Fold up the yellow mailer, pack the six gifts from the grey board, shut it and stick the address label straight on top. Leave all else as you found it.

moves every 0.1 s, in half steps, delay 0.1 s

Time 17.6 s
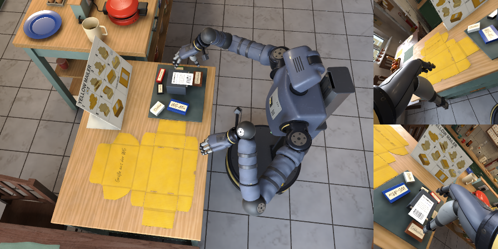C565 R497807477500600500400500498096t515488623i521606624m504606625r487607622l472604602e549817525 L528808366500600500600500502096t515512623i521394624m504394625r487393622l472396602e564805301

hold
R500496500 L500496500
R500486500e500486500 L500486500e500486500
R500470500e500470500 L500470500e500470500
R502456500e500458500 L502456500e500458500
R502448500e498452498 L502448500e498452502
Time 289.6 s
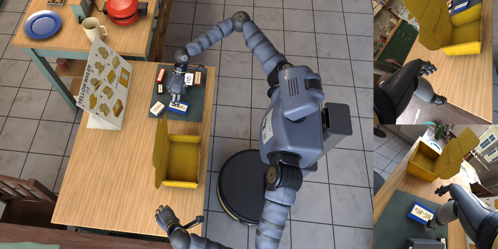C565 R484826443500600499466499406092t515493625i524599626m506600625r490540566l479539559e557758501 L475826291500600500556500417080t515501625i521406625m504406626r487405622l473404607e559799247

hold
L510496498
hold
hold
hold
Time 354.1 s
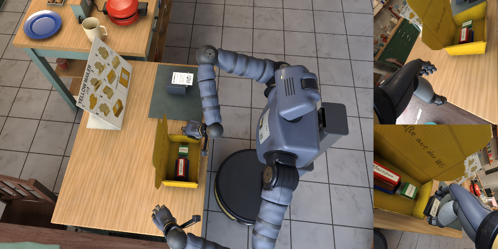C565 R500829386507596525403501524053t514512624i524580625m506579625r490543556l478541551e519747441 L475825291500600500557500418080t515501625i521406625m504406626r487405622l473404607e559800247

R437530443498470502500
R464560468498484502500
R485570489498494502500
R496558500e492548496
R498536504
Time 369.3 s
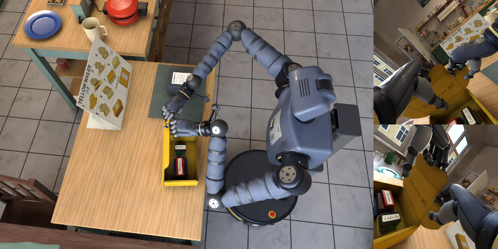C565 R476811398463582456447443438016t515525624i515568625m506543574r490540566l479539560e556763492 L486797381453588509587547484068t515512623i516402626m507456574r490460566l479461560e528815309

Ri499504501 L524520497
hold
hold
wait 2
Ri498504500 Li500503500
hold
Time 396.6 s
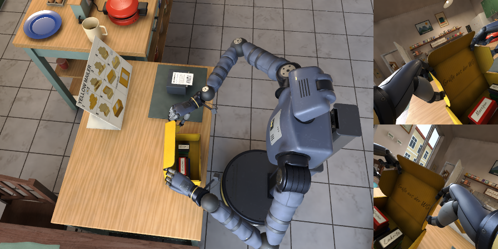C565 R481814394448571453431433474036t516513624i515583625m507544575r490540566l479539560e564795492 L479813337449571549568568472035t517488625i515419626m506457574r490460566l478461559e579832267

Rt501501500 Lt500499500i500501500
Rt500506500i500494500m500500498r500500499l500500499 Lt499495499i500506499m500500499r500500499l501500499
R498502498t500511499i501490499m500500497r500500497l501500497 L498504500t500488498i501512498m500500497r500500497l501500498
Ri501489499m500500497 Lt501483497i501516497l501500497
Rt501507499m500500497r500500497l501501497 Lt501488499i500511499m500500497r500500497
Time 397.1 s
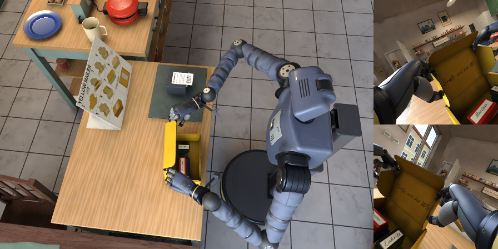C565 R481814394448571453431432474027t514519624i516576625m507544572r490540563l479539557e564795492 L479813337449571549568568472023t514479623i517426625m506456572r490460563l479461557e579832268

Rt501502500i499497500m500500497r500500497 Lt501497500i499504500m500500497r500500497l501500498
R500500500494502506500t502499500i499500500m500500497r500500497l500500498 L500502500504498504500t502502501i499499501m500500497l500500498
R506494500487508517500t502498501i499501500m500500497r500501498l500501498 L502496504513496515500t502504501i499498500m500500497r500500497l500500498
R510492502481508527500t502498501i499502500m500500499l500500499 L506492504519496525500t502505501i499497500m500500497r500499498l500499498
R512492501482504533500t502498500i499502500m500500501r500501501l500500501 L510494502520500533500t502505500i499497500m500500499l500499499
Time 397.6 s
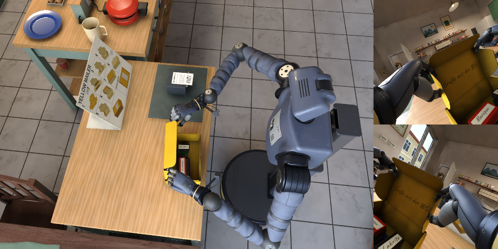C565 R481812394439562450438424482030t513516624i516577625m507544568r490541560l479540554e569806490 L480812338441561553561576478026t512481624i516425625m506456567r490460559l479460554e584835270

R512494503484504533500i499502500m500500502r500500502l500499502 L510496498517496531500i500497500m500500501r500499501l500500501
R508494506481512525500t503500500m500500503r500500503l500500502 L508496492521486523500t503502500i500498500m500500503r500500503l500501502
R504494510477520513500i500501500l500500502 L504492492526480509500i500498500m500500503l501501503
R500494510474524499500t503499500i500502500m500500505r500500504l500499504e524550459 L500494492524476495500t503503500i500497500m500500506r500500502l500500502
R496494510475526487500t503499500r500499503l501499503 L496496492521476485500r500500502l500500502
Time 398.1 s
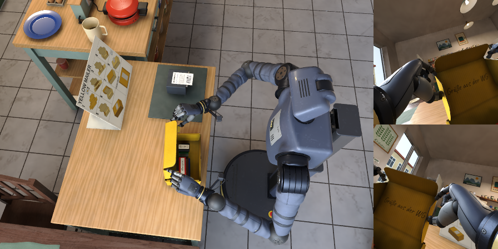C565 R482810396424542450450413503033t513513624i515579625m507544572r490541564l478539558e581826480 L480809336426541554550587501032t513486624i515421625m506457571r490459562l479461557e595843284

R494496508477524481500r500500502l500500502 L492498492521476477500t504502500r500500502l500500502e510544636
R492496504483520475500 L492498494517482471500t504501501r500500502e489526599
R488494501488510467500t503501501 L490496496508492468500r500500502l500500502e464508538
R486494499494500462500 L486492497504500464500t504500501e441494483
R486492499496494462500 L486492497502502462500r500500501e428486467
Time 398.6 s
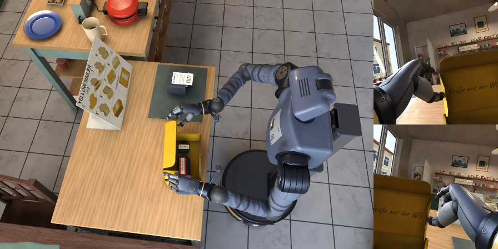C565 R480810398428552454434428522035t514512624i515580625m507544575r490541566l478539560e576826478 L478809335431552550567573517036t514488625i516420625m506456574r490459565l478461559e593849302

R488492499498492462500t504501500 L486494499500506462500t503499500l501500500
R488492499500492462500 L486494503498508462500
R488494497504488466500 L488494505494514466500
R490496492511478473500t503501500 L490494506489520475500t503499500
R492496490517472481500 L492494508483526483500
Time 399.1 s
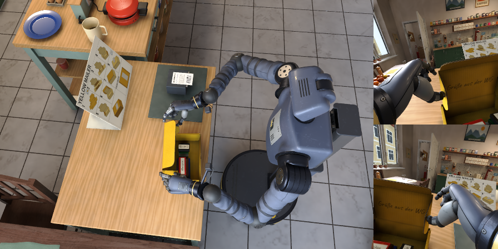C565 R477809397456574450412454511034t515513625i515580625m507544575r490541566l478539560e562807484 L476808335458574553589546506035t515488625i516420625m506456574r490459566l479461559e570842291

R495494488519470487500 L494496510479530487500t502499500
R497494488520470491500 L497496512478530493500
R497498488522472497500t502500500 L499496512478530499500
R500498490518478499500 L500498510482524501500
R502498494510488500500t501500500 L502498504490512500500
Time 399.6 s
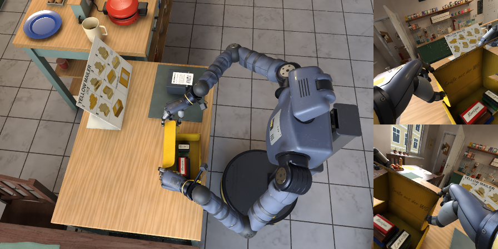C565 R477809394473586456410461480034t516513625i515580625m507544575r490541566l478539560e556794486 L475808338476586546589539474035t516487625i516420625m506456574r490459566l479461559e558833282

L502500502
Lt501498499
hold
R500500500t501500500
R500500500498500502500 L500500500502500502500t501499500
R508504502490494506500 L508502498510506506500
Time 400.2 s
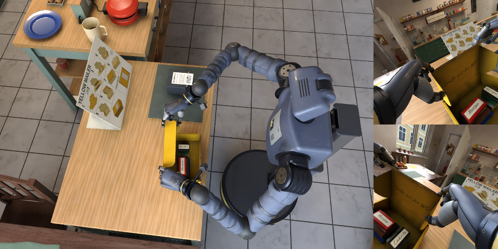C565 R477809394474586457411461478035t516513624i515580625m507544575r490541566l478539560e556793486 L475808338476586545588539473034t515487624i516420625m506456574r490459566l479461559e558832281

R518510505481486513500t501501500 L518508497521514513500
R524512505475482517500e547522530 L522510497525518517500t501499501
R524512505473482519500t500501500e545520526 L522510497527518517500
R522512503473482519500 L520512495529518517500
R522514503475484519500 L520514495527518517500
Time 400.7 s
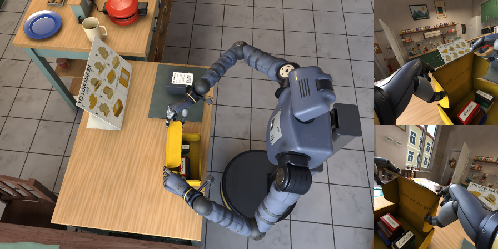C565 R482811394470570435422443475035t515513624i515581625m507544575r490541566l478539560e567799493 L481810338474570566577557470034t515487625i516419625m506456574r490459566l479461559e572839281

R528516503479486523500 L526518497521516521500
R534518502485488529500 L532520498517512527500e556526535
R536520500490490533500t501500500 L536522498513510531500
R534520500491490530500 L536520498509508532500
R522514499495494520500i500498500 L524514499505504520500i499501500
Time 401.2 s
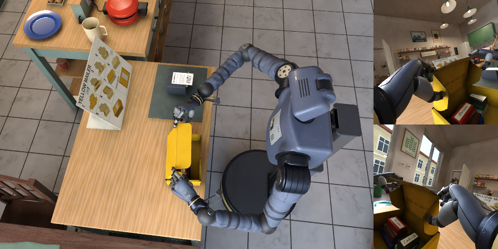C565 R490815394462552424442422476035t515513624i515582625m507544575r490541566l478539560e577807494 L489814337467552579557578472034t515486625i515419625m506456574r490459566l479461559e586845289

Rt501501500 L508506500502502508500
R500502498i501498501
Lt500500499
R502502500500500502500t501501500i501497500 L502502502500502502500
R514512499499496512500 L512512501503506512500i501502500
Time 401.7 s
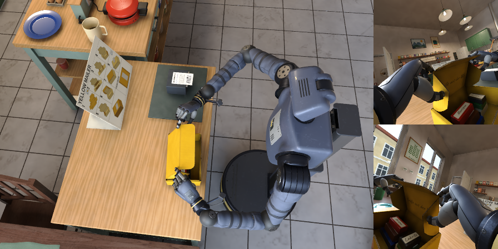C565 R491815394461550423445420476035t515513624i515581626m507544575r490541566l478539560e578808494 L490815337466550580553580472035t515487624i514419625m506456574r490459566l479461559e588846291

R526524499495492524500 L524522501505510524500
R534532500494488532500 L528530501508514532500
R534534500494486534500 L528532501508518534500
R528536499496484534500 L524534499508518534500e501504518
R522534499498484532500 L520534499508518532500t501499501e498500498
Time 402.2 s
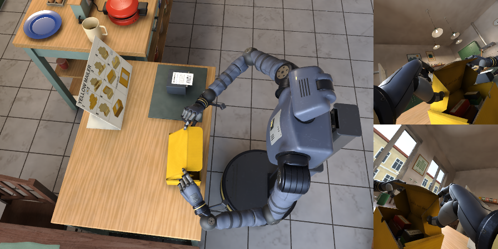C565 R498822394457537417468408476035t515513624i515581626m507544575r490541566l478539560e582812493 L496821337465537586529592472035t515488624i515420625m506456574r490459566l479461559e591848298

R514522499497490520500 L512522499505512520500e498498492
R506510500 L504508500i500500501
Li500499500
Ri500497499
L500498500
L498486490t501498500
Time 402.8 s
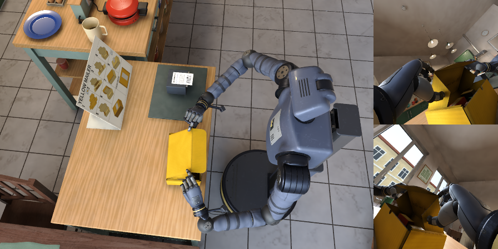C565 R501825394458530414481405475035t515513624i515581625m507544575r490541566l478539560e581814491 L498825337467531589516595473035t515488625i515419625m506456574r490459566l479461559e591848297

Ri500497500 L493470478t501500500i500498500
L485458481492502498500
L478454491484506497500t500503500i500497500
L470456509476512493500t499504500i500497500
R500500500502500500500 L467462526470514491500
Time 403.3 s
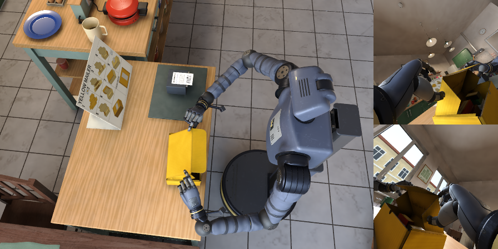C565 R501825394458531414481405475035t515513624i515581625m507544575r490541566l478539560e581814491 L494816334470538587517592465037t516489625i515417625m506456574r490459566l479461559e581844288

R504496502510500490500 L468468534468514492500t500504500i500497500
R508492504517502477500 L468468534468512494500t500504500i500497500
R510490504521502471500i501496501 L470470533468512494500t500505500i500495500
R510488504523502471500 L470470535468514492500
R508488504525502471500 L468474538468514492500t500505500i500495500
